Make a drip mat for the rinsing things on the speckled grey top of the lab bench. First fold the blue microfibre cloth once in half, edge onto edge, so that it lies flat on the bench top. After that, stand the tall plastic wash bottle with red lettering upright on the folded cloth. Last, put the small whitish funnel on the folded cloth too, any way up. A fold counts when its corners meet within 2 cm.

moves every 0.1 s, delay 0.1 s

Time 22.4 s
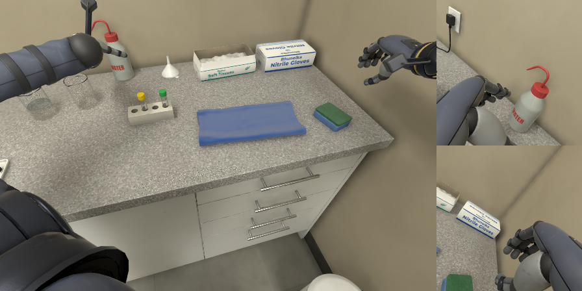C548 R593576379497588547494453588033t515523624i521570625m504570625r488571621l472573609e616553258 L414583421523554581596503471093t515509624i521402627m504398625r487397621l473402605e385554306

L491503515507489497500e518477519
L493503513506491497500e510504513
L493503512505492497500e505517509
L492503510505493498500e503521507
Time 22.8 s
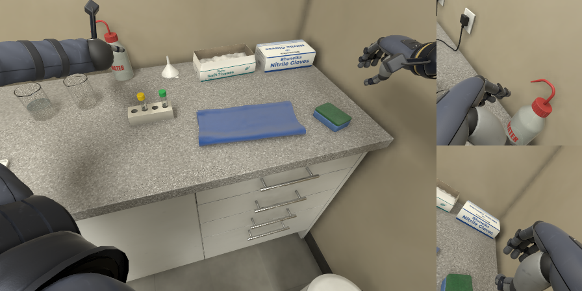C548 R593576379497588547494453588033t515523624i521570625m504570625r488571621l472573609e616553258 L410584428512544589599501486093t515509624i521402627m504398625r487397621l473402605e392542315

L492502506503495499500e502516505
Le500508501
L499499499
hold
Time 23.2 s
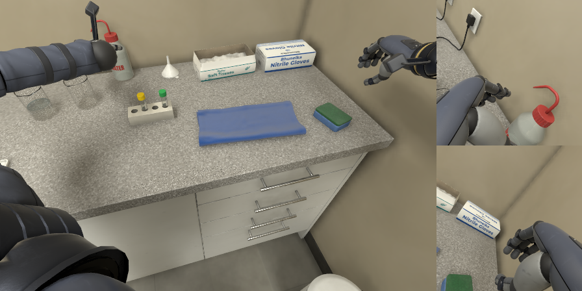C548 R593576379497588547494453588033t515523624i521570625m504570625r488571621l472573609e616553258 L407584431507541591600500492093t515509624i521402627m504398625r487397621l473402605e393549317

hold
L500500500
L499499500
L496496499501499500500
L493494498
L491492497501499501500
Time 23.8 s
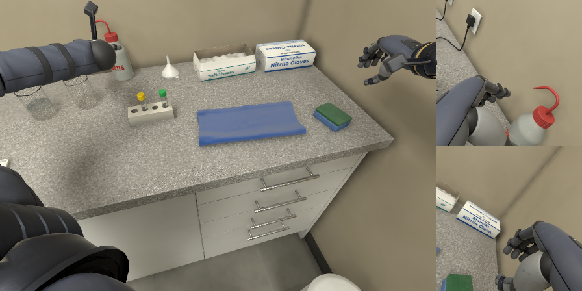C548 R593576379497588547494453588033t515523624i521570625m504570625r488571621l472573609e616553258 L406584430507541591600500492093t515509624i521402627m504398625r487397621l473402605e393549316

L488491497501499502500e496498494
L486489496501498502500e495497493
L485488495501498501500e494499492
L484490494501498501500e493502490
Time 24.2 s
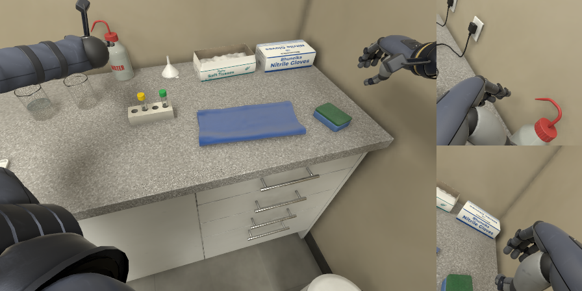C548 R593576379497588547494453588033t515523624i521570625m504570625r488571621l472573609e616553258 L401580429505539592600502494093t515509624i521402627m504398625r487397621l473402605e391549314

L483491493500498501500e494503491
L484493493500498501500e494505491
L486494493e494508491
Re500505499 L488496493500499500500
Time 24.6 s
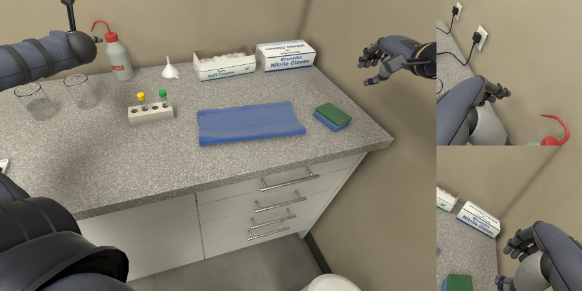C548 R593576379497588547494453588033t515523624i521570625m504570625r488571621l472573609e616553258 L394576426501539592600504497093t515509624i521402627m504398625r487397621l473402605e387550310

L490499494
L494501495
L498502496499500499500e497507496
L501503497e498505497
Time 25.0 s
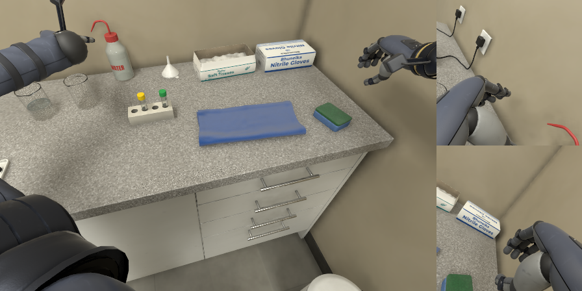C548 R593576379497588547494453588033t515523624i521570625m504570625r488571621l472573609e616555258 L390575424501539592600504498093t515509624i521402627m504398625r487397621l473402605e385554306

L506503499499501499500
L510503501499503499500e500498501
L513503502500503499500e502494503
L515503503500503499500e504489505
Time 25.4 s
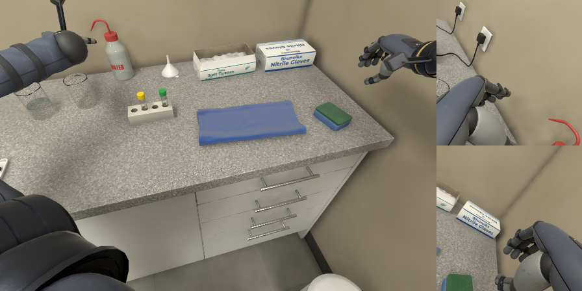C548 R593576379497588547494453588033t515523624i521570625m504570625r488571621l472573609e616554258 L392576423503541591600502496093t515509624i521402627m504398625r487397621l473402605e385555306

L517502504499504499500
L518500504499504499500
L518499504500504499500
L516498504500503500500e509473507
